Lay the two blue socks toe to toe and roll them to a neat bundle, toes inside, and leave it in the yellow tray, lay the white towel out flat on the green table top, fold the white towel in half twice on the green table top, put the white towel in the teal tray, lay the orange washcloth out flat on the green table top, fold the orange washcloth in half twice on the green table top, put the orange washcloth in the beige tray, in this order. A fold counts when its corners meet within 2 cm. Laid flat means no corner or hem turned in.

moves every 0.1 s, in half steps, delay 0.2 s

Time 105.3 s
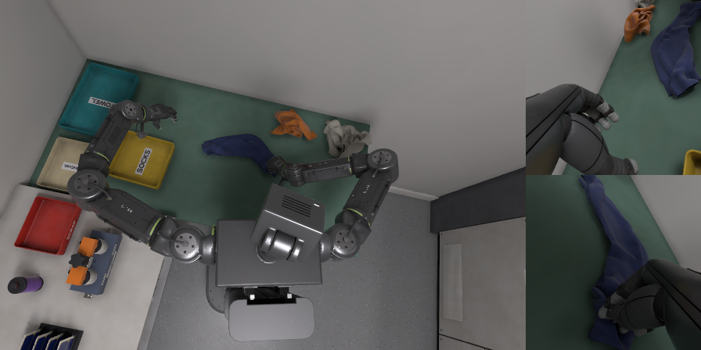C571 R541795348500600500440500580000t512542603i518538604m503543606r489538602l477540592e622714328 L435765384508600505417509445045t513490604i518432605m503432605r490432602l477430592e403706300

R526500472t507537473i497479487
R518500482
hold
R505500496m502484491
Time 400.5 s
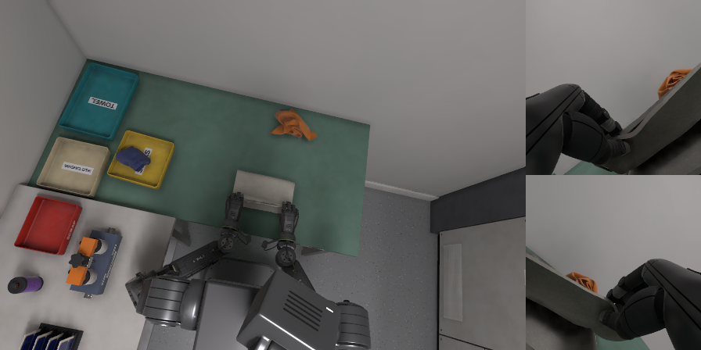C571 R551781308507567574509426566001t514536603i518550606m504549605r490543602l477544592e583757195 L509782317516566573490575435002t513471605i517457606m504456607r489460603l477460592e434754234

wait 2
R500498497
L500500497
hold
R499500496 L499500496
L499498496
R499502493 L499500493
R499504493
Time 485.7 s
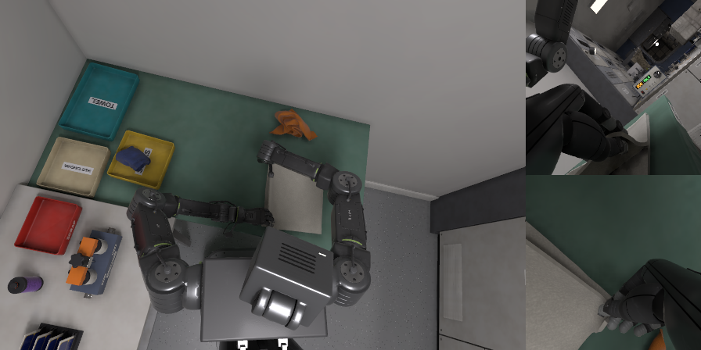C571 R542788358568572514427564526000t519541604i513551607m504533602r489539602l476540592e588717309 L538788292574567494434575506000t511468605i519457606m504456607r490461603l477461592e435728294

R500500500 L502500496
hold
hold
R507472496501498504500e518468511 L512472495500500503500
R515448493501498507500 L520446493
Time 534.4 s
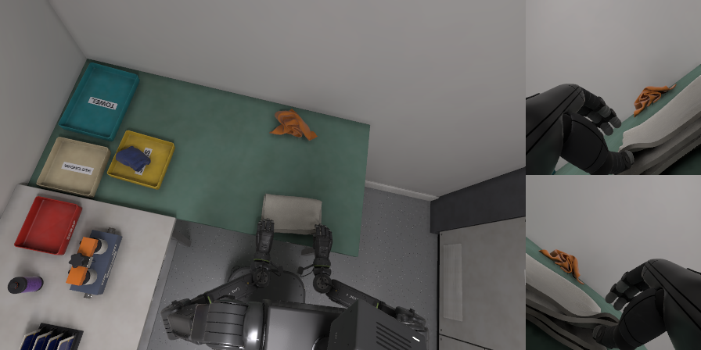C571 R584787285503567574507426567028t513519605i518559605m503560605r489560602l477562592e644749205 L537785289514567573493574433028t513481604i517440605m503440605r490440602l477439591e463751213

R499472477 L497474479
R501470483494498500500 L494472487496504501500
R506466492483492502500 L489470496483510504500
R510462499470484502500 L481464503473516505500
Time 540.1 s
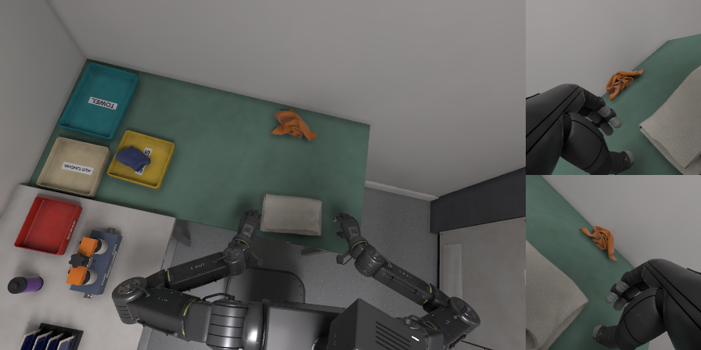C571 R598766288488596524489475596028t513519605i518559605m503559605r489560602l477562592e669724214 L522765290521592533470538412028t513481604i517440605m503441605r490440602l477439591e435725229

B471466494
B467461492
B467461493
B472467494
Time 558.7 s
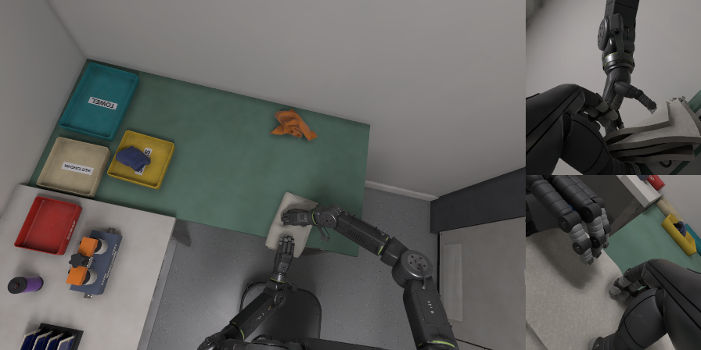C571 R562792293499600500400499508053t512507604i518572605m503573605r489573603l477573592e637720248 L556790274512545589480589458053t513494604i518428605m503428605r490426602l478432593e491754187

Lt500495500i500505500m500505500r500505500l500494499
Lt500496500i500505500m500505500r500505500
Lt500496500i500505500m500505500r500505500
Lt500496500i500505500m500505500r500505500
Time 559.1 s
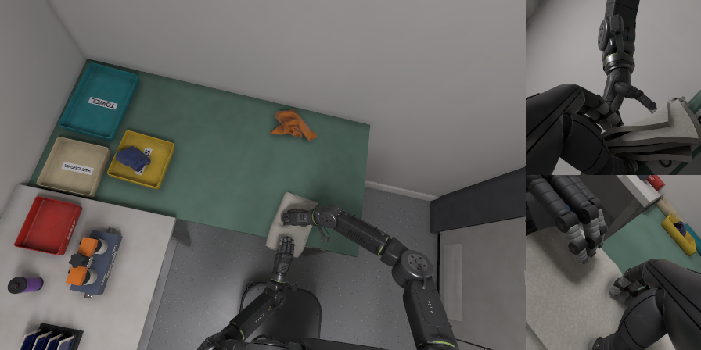C571 R562792293499600500400499508053t512507604i518572605m503573605r489573603l477573592e637720248 L556790273512545589480589458041t512488604i517434605m503434605r490432602l477427592e491754187

Lt500496500i500505500m500505500r500505500
Lt500496500i500505500m500505500r500505500
Lt500496500i500505500m500505500r500505500
Lt500496500i500505500m500506500r500505500
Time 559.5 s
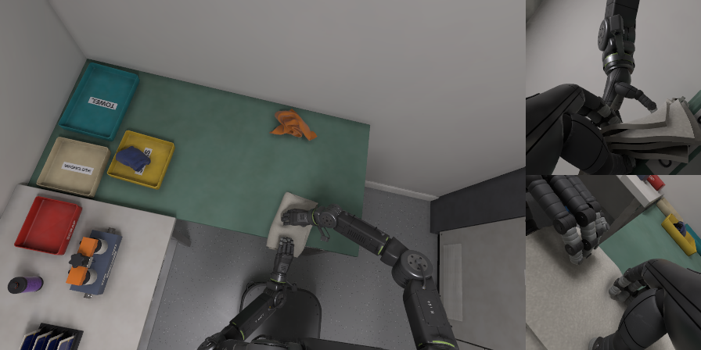C571 R562792293499600500400499508053t512507604i518572605m503573605r489573603l477573592e637720248 L556790273512545589480589458031t512484604i517440605m503441605r490438602l477425591e491754187

Lt500496500i500505500m500506500r500506500
Lt500496500i500505500m500506500r500506500
Lt500496500i500505500m500506500r500506500
Lt500495500i500506500m500506500r500506500
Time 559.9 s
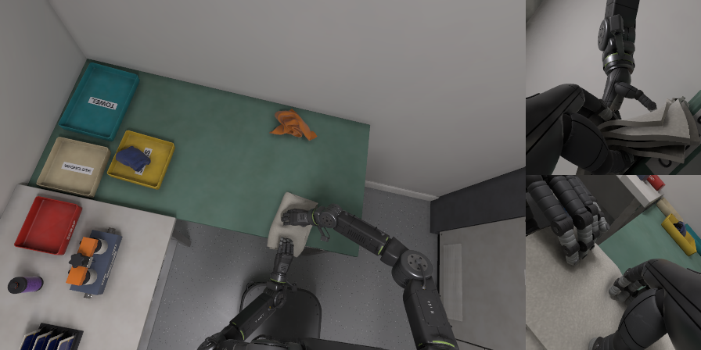C571 R562792293499600500400499508053t512507604i518572605m503573605r489573603l477573592e637720248 L556790273512545589480589458020t512480605i517446605m503447606r490445602l477425591e491754187

Lt500495500i500506500m500506500r500506500
Lt500494500i500506500m500507499r500506500
Lt500493500i500507499m500508499r500506500
R502494499 Lt501497499i500508498m500508498r500506499
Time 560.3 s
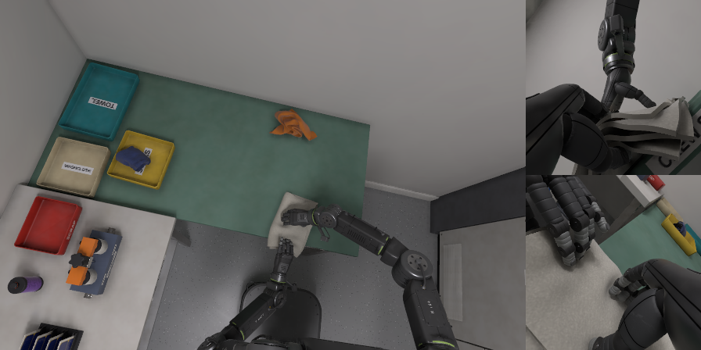C571 R562792293499600500400499508053t512507604i518572605m503573605r489573603l477573592e637720248 L556790273512545589480589458012t512477605i518452606m503453607r490452603l477425591e491754187

R503484497 Li500508498m501507498r500506499
R503472497 Lt502483495i499508497m501506496l500502500
R505464496e516474510 Lt503472491i498512495m501507495l500502501
R505460496 Lt504465486i498516492m501509494l500502501
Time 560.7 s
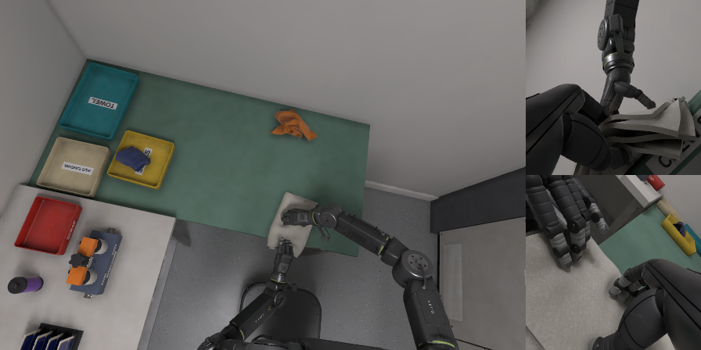C571 R562791293499600500400499507053t512507604i518572605m503573605r489573603l477573592e638720248 L556790273512545589480589458010t512480606i518456606m502458607r489459602l477425591e491754187

R506456498 Li499516493
R509456495501506502500 Ll500501500
R512450495504516505500 Ll500499500
R522448492505526509500 Lt504468487
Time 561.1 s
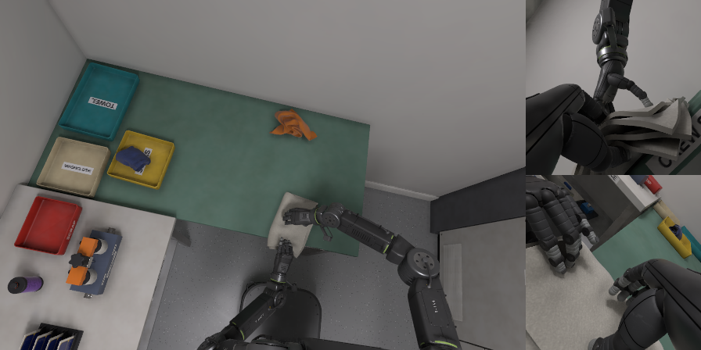C571 R563785293499600500400499508054t511506604i518572605m503573605r489573603l477573592e640716249 L556790273512545589480589458006t511476605i517457606m501458606r489460603l477427592e491754187

R531444490508534512500 Ll500499500
R541442486506536513500
R548438482507538515500
R558434479507538515500 L502498499497500500500
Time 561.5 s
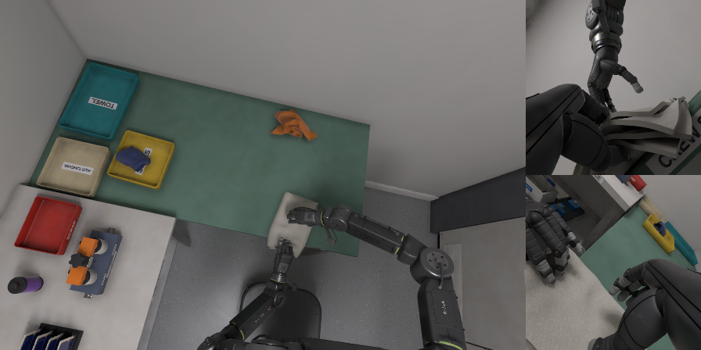C571 R565777292496600503402495519054t511506604i518572605m503573605r489573603l477573592e649710249 L556790273512545589480589458006t512476605i518457606m501458606r489460603l476426592e491754187

R567432477507538515500 L501494502494500502500
R580430473506538513500 L502488506488500505500
R592428471506540513500 L506480510487500506500
R601426471506540513500 L507470515485500507500
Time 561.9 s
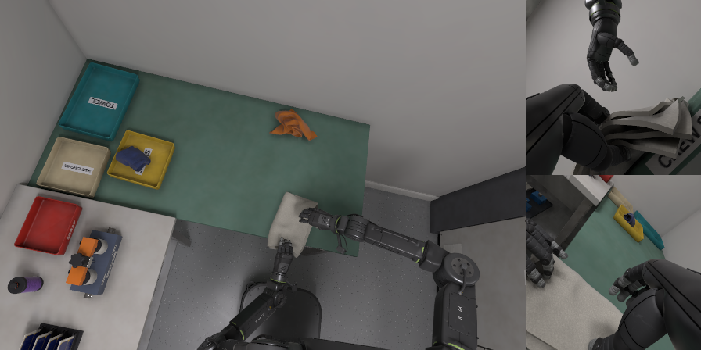C571 R574767290490599510409487539054t511506604i518572605m503573605r489573603l477573592e663705245 L556790274512546588480588457006t512476605i518457606m501458606r489460603l476426592e491754187

R609428470506540513500e598484408 L510464518485500507500
R613426469506538513500 L508460522485500507500
R616424469506536513500 L510458523485500507500
R616424469505534512500 L510456523485500507500e530510474
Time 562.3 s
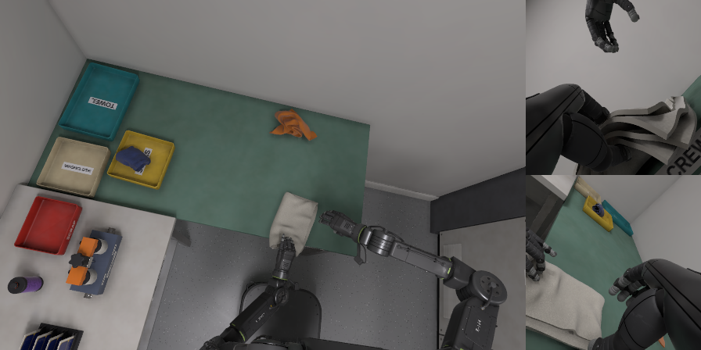C571 R589756286485598516421478557054t511506604i518572605m503573605r489573603l477573592e679704232 L557786276510553584476583450006t512476605i518457606m501458606r489460603l476426592e491753184

R617424468506534510500 L508456522485500505500
R616426469505532509500 L507458520485500505500
R614430470505532509500 L507456523485500505500
R594444474504524507500 L508454525487500506500
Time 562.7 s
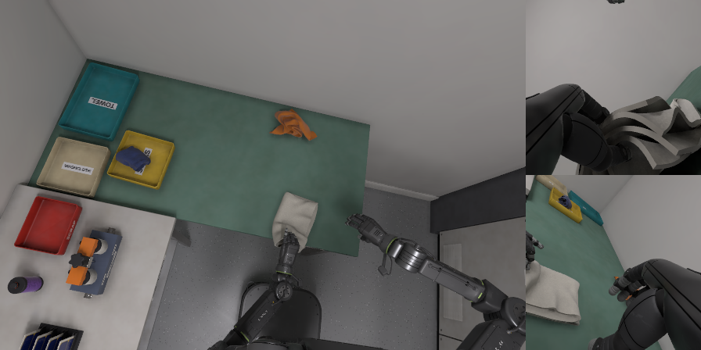C571 R607743281482596523435471570054t511506604i518572605m503573605r489573603l477573592e693699214 L558780280508561579473578443006t512476605i518457606m501458606r489460603l476426592e495754181

R559464483501516504500 L509452526484500506500
L510448531482500507500t504467486
L512446532480500507500
L513444534478500508500
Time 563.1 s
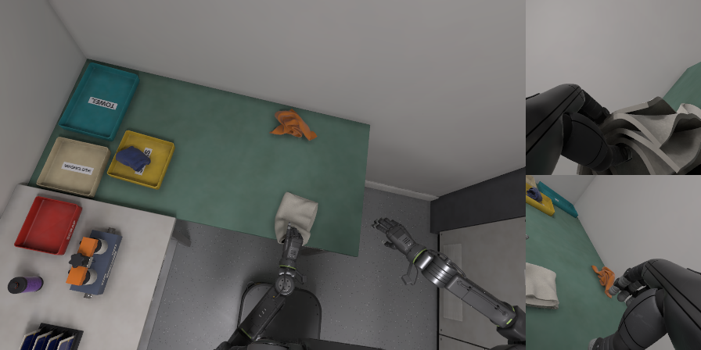C571 R623734277481594529447466578054t511506604i518572605m503573605r489573603l477573592e700693198 L560773284506567574471572437006t512477605i518457606m501458606r489460602l476426592e499756181

L513442534478502508500
L512450526482502507500
L507466515
hold
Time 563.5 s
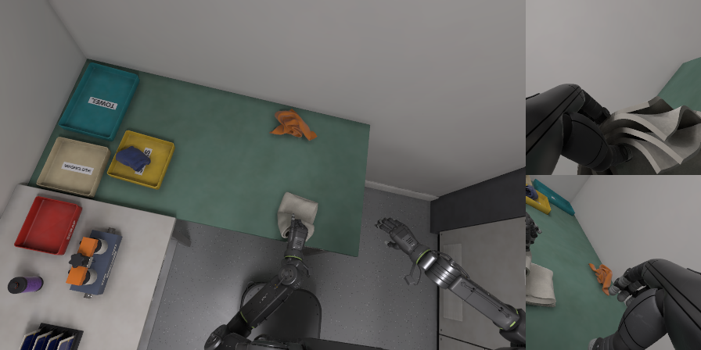C571 R624733277481594528448466579054t511506604i518572605m503573605r489573603l477573592e700692197 L562765289502575566469564429006t513477605i518457606m501458606r489460602l476426592e497757194

hold
hold
hold
hold
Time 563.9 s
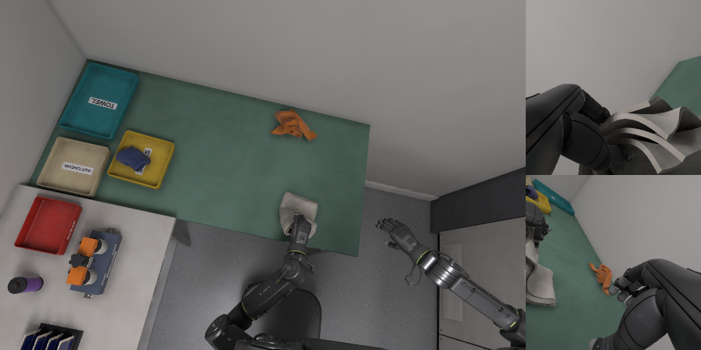C571 R624733277481594528448466579054t511506604i518572605m503573605r489573603l477573592e700692197 L563761291501578563467560427006t513477605i518457606m501458605r489460602l476426592e497757200

hold
hold
L496500498
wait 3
Le494496511
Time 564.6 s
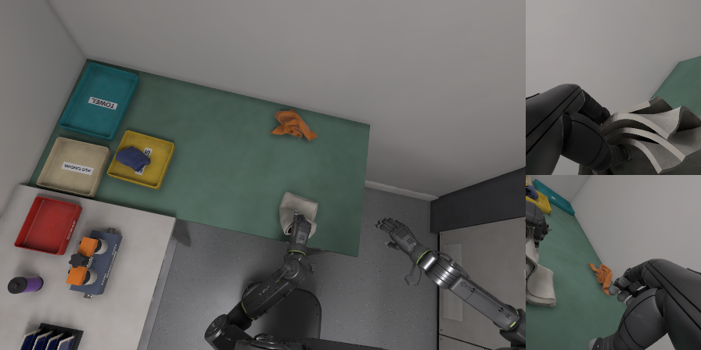C571 R624733277481594528448466579054t511506604i518572605m503573605r489573603l477573592e700692197 L563761291501578563467560427006t513477605i518457606m501458605r489460602l476426592e497757200

L499498498e467484539
Le442468574
Le426452598
Le425440612
L496500498e433430615
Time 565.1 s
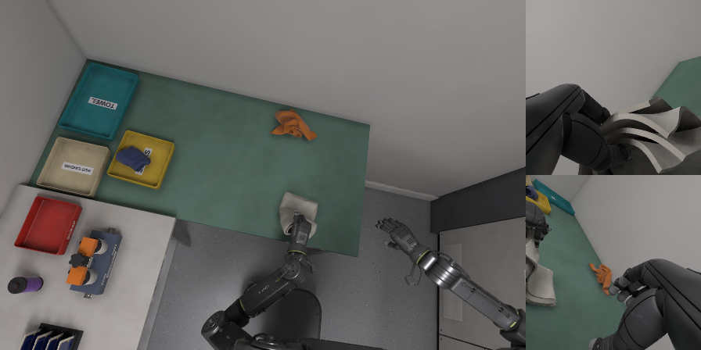C571 R624733277481594528448466579054t511506604i518572605m503573605r489573603l477573592e700692197 L563761291501578563467560427006t513477605i518457606m501458605r489460602l476426592e493755204

Le446424615
Le458420610
Le469420605
Le481418601
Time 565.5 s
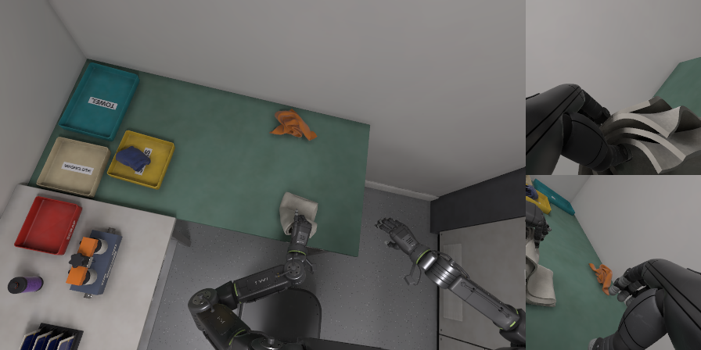C571 R624733277482594528448466579054t511506604i518572605m503573605r489573603l477573592e700692197 L563761291502577563467560427006t513477605i518457606m501458605r489460602l476426592e482745222

Le490418596
L494498500
Le498462541
hold
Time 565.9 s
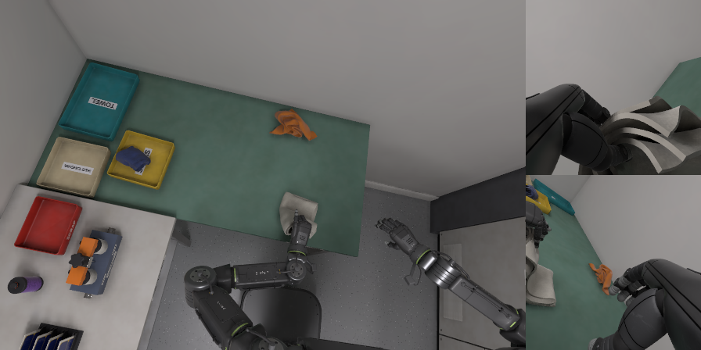C571 R624733277482594528448466579054t511506604i518572605m503573605r489573603l477573592e700692197 L563761291502577563467560427006t513477605i518457606m501458605r489460602l476426592e478733238

L499498498498500501500
hold
hold
hold
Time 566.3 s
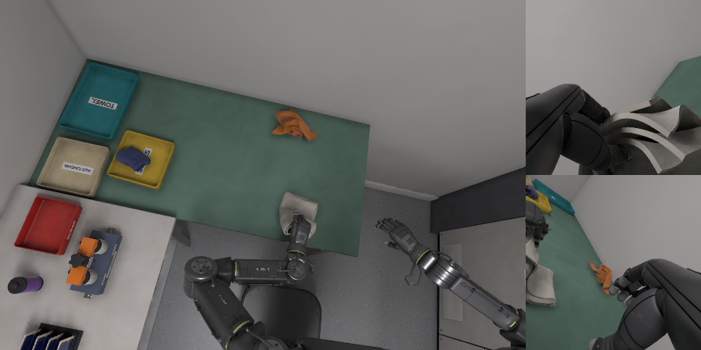C571 R624733277482594528448466579054t511506604i518572605m503573605r489573603l477573592e700692197 L562761291501578563467560427006t513477605i518457606m501458605r489460602l476426592e478728243

L501484507500502497500e496500495
L502470517502506496500
L502458524503508495500e489492496
L501452528505508496500
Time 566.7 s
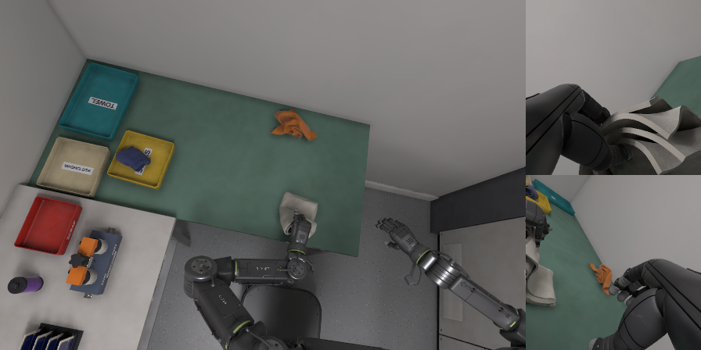C571 R624733277481594528448466579054t511506604i518572605m503573605r489573603l477573592e700692197 L563760292502578563467560427006t513477605i518457606m501458605r489460602l476426592e478728243

L501450528505508496500
L499446530506508495500
L498446528506508495500
L495444528506508495500
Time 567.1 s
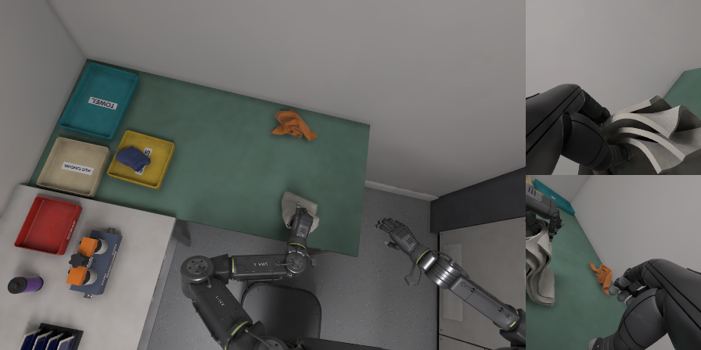C571 R624733277481594528448466579054t511506604i518572605m503573605r489573603l477573592e700692197 L563753297506576564465562430006t513477605i518457606m501458606r489460602l476426592e476726243

L494442529505508496500
L491440529505508496500e482460513
L488436532505508496500
L482436531505508496500
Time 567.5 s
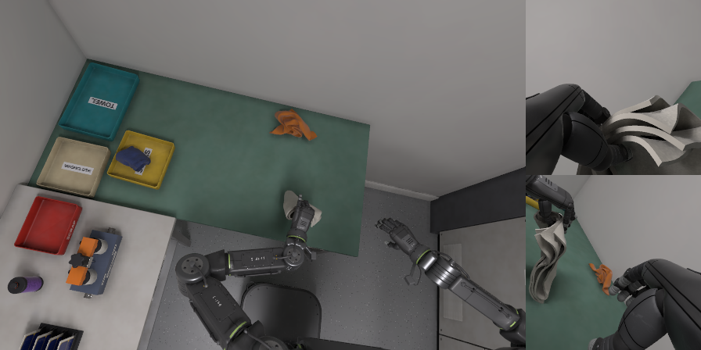C571 R624733277481594528448466579054t511506604i518572605m503573605r489573603l477573592e700692197 L563744302511574566463565433006t513476605i518457606m501458606r489460602l476426592e474722244

L475440529503508497500
L470448523503508497500
L465456517503504497500
L461466513502500499500
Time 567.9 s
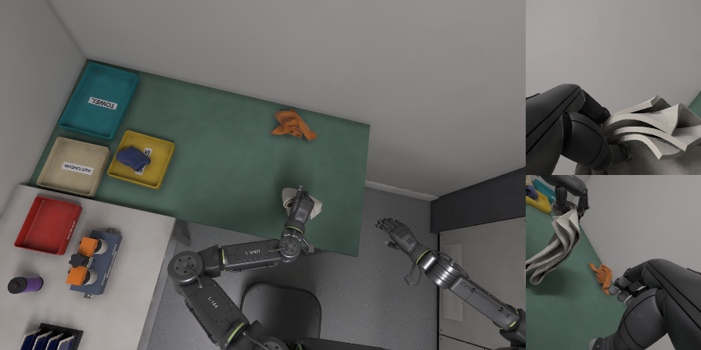C571 R624733277481594528448466579054t511506604i518572605m503573605r489573603l477573592e700692197 L560734307515573567461566436006t513476605i518457606m501458606r489460602l476426592e470715246

L457472511502496499500
L454476511500494500500
L448478510501494502500
L445480510500494500500
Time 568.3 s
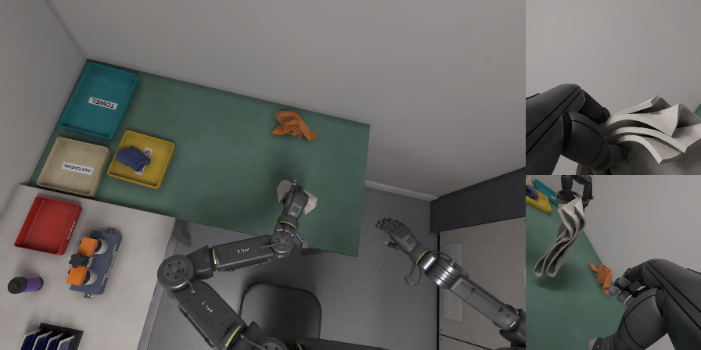C571 R624733277481594528448466579054t511506604i518572605m503573605r489573603l477573592e700692197 L554729310516572567462567437006t513476605i518457606m501458606r489460602l476426592e466710243

L440480510500494500500
L437482509500492500500
L433482511e468462466
L430484513501492502500
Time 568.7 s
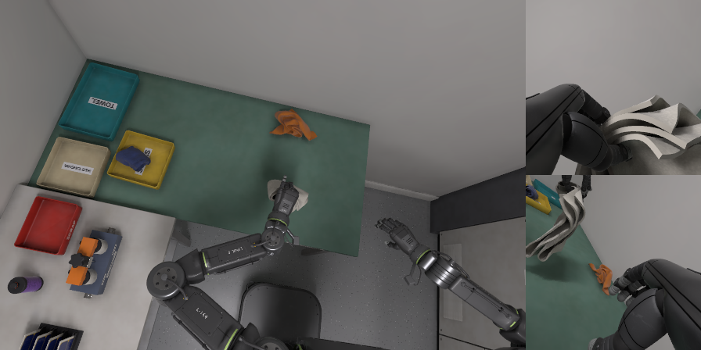C571 R624733277481594528448466579054t511506604i518572605m503573605r489573603l477573592e700692197 L545726312514572568464567435006t513476605i518457606m501458606r489460602l476426592e461705239

L425484514
L420486514500492500500
L414488513
L410490514500492500500
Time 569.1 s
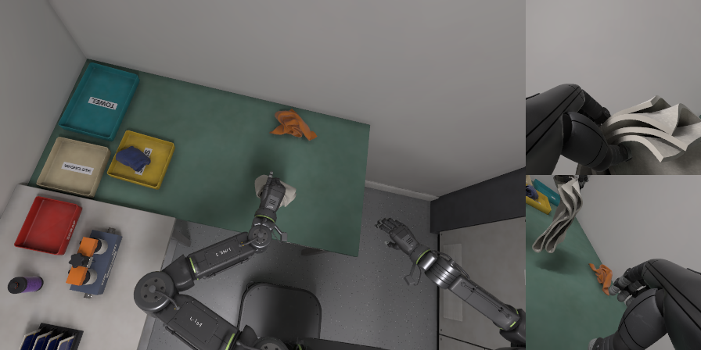C571 R624733277481594528448466579054t511506604i518572605m503573605r489573603l477573592e700692197 L534723314511572568466567434006t513476605i518457606m501458606r489460602l476426592e455700233

L405494516
L408496516500494500500
L431498512
L460498505500496500500
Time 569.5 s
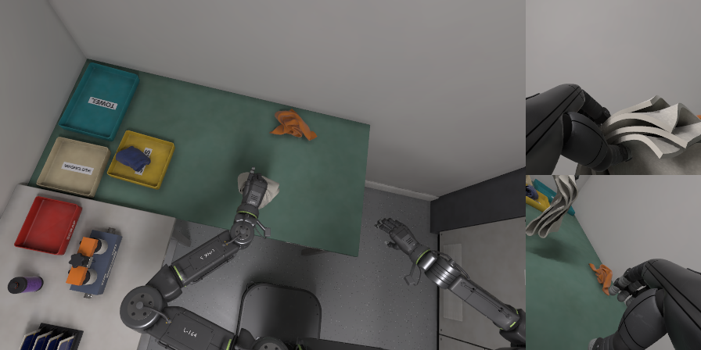C571 R624733277481594528448466579054t511506604i518572605m503573605r489573603l477573592e700692197 L520722317509572569468567433006t513476605i518457606m501458606r489460602l476426592e450694225

hold
L496498498
hold
hold
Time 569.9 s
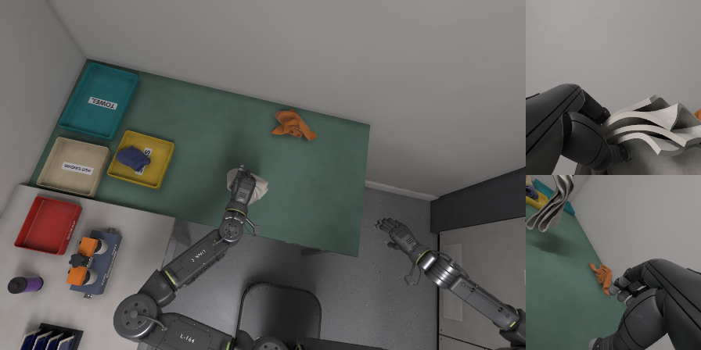C571 R624733277482594528448466579054t511506604i518572605m503573605r489573603l477573592e700692197 L513722319508572569469567433006t513476605i518457606m501458606r489460602l476426592e449691221

hold
hold
L503498497
hold
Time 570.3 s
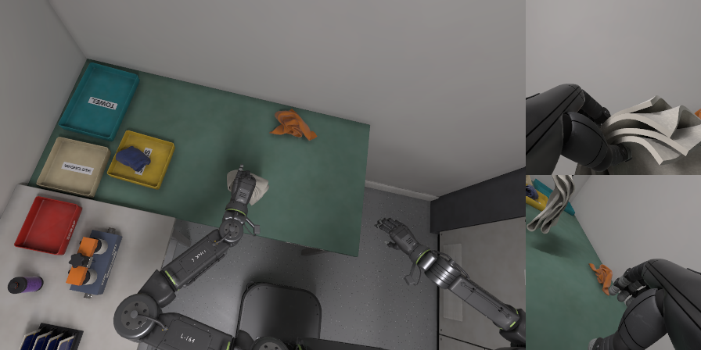C571 R624733277482594528448466579054t511506604i518572605m503573605r489573603l477573592e700692197 L513722319507572569470567432006t513476605i518457606m501458606r489460602l476426592e449691221

hold
hold
hold
hold
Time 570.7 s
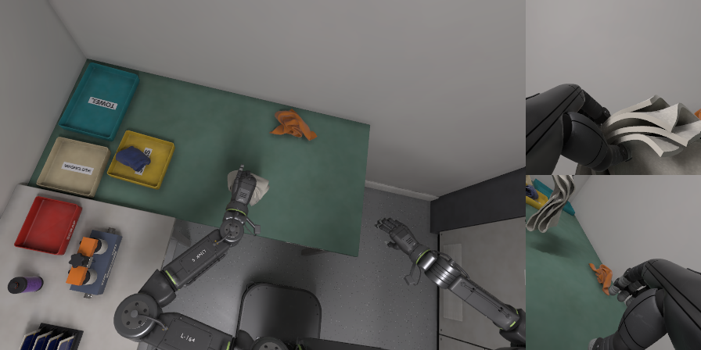C571 R624733277482594528448466579054t511506604i518572605m503573605r489573603l477573592e700692197 L513722319507572569470567432006t513476605i518457606m501458606r489460602l476426592e449691222

hold
hold
hold
hold
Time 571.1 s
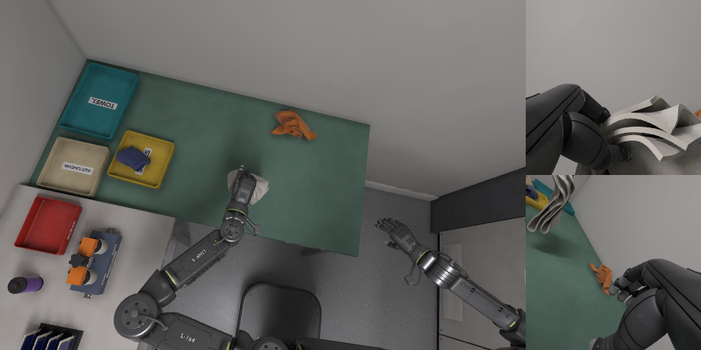C571 R624733277482594528448466579054t511506604i518572605m503573605r489573603l477573592e700692197 L513722319507572569470567432006t513476605i518457606m501458606r489460602l476426592e449691222

hold
hold
hold
hold
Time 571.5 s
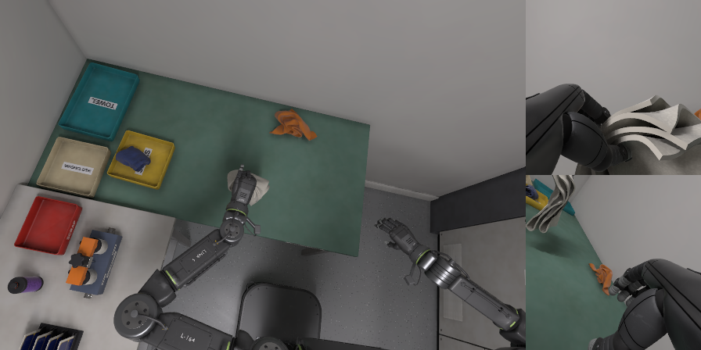C571 R624733277482594528448466579054t511506604i518572605m503573605r489573603l477573592e700692197 L513722319507572569470567432006t513476605i518457606m501458606r489460602l476426592e449691222

hold
hold
hold
hold
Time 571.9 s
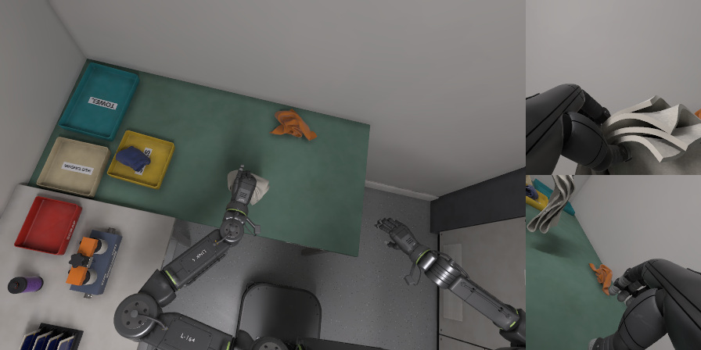C571 R624733277482594528448466579054t511506604i518572605m503573605r489573603l477573592e700692197 L513722319507572569470567432006t513476605i518457606m501458606r489460602l476426592e449691222

hold
hold
hold
hold
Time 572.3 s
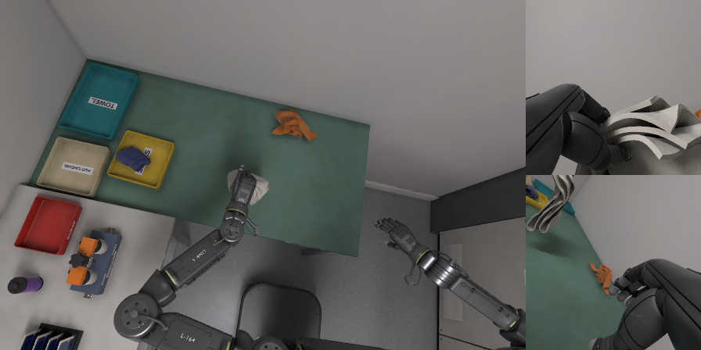C571 R624733277482594528448466579054t511506604i518572605m503573605r489573603l477573592e700692197 L513722319507572569470567432006t513476605i518457606m501458606r489460602l476426592e449691222

hold
hold
hold
hold
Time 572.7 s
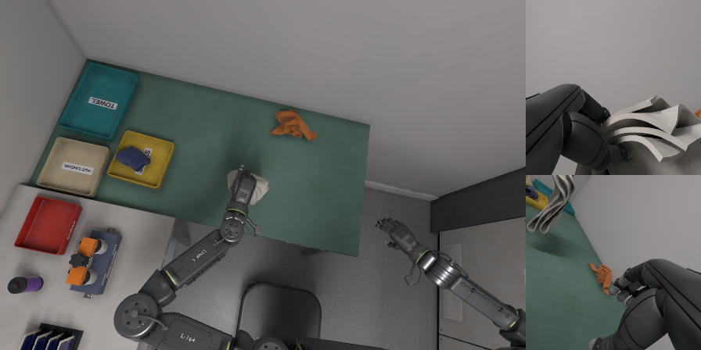C571 R624733277482594528448466579054t511506604i518572605m503573605r489573603l477573592e700692197 L513722319507572569470567432006t513476605i518457606m501458606r489460602l476426592e449691222

hold
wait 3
L479492500500494500500
L456486501500488500500
L437482504500484500500
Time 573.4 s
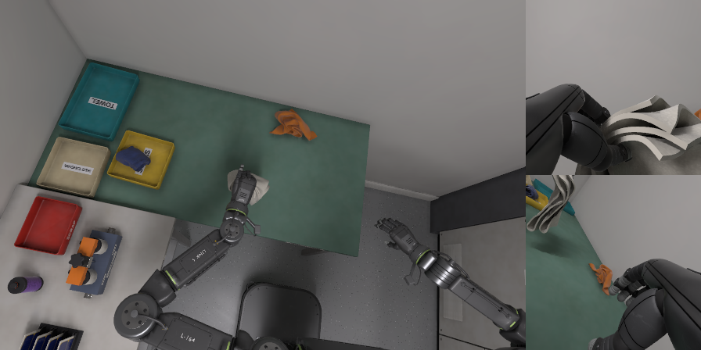C571 R624733277482594528448466579054t511506604i518572605m503573605r489573603l477573592e700692197 L513722319507572569470567432006t513476605i518457606m501458606r489460602l476426592e449691222

L432480503499482498500
L429480506499480498500
L429480506497480500500
L428480509498480501500
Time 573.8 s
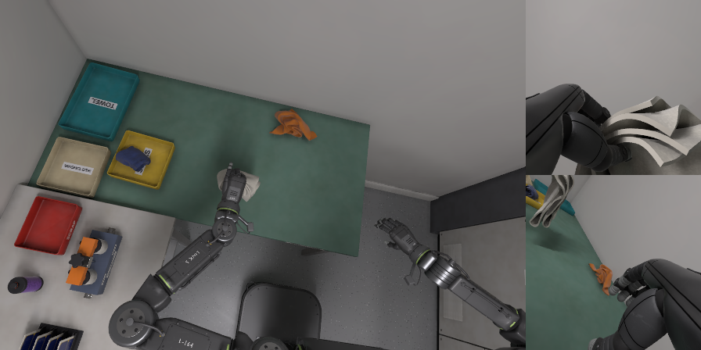C571 R624733277482594528448466579054t511506604i518572605m503573605r489573603l477573592e700692197 L504720320502573569476567430006t512476605i518457606m501458606r489460602l476426592e447688218

L430480507498480501500
L429480506500480500500
L427482507500480500500
L427482507499480498500
